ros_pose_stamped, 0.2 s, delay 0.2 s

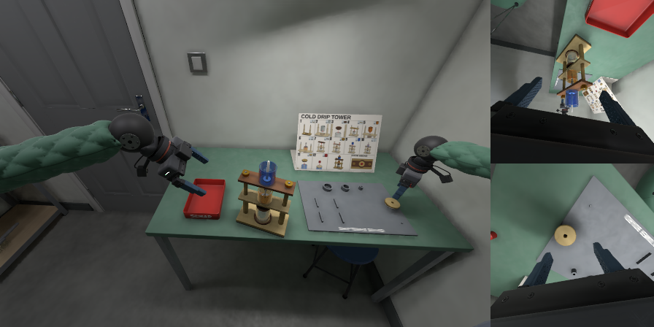R 591 -700 109, 0 0 -100, -64 77 0, 78. L 560 65 308, 9 -63 -77, 99 -4 15, 110. Base. Camera 145 -13 685, 77 -9 -64, -12 -99 0
right_pose: {position: {x: 0.5911, y: -0.7002, z: 0.1088}, orientation: {x: -0.342, y: 0.940, z: 0.001, w: 0.002}}
right_gripper: {position: 0.0777}
left_pose: {position: {x: 0.5595, y: 0.0652, z: 0.3080}, orientation: {x: 0.696, y: 0.635, z: -0.187, w: 0.279}}
left_gripper: {position: 0.1097}
base: {forward: 0.0000, left: 0.0000, turn_left: 0.000}

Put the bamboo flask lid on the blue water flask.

right_pose: {position: {x: 0.5927, y: -0.7160, z: 0.0702}, orientation: {x: -0.342, y: 0.940, z: -0.001, w: 0.002}}
left_pose: {position: {x: 0.5591, y: 0.0686, z: 0.3055}, orientation: {x: 0.691, y: 0.631, z: -0.197, w: 0.292}}
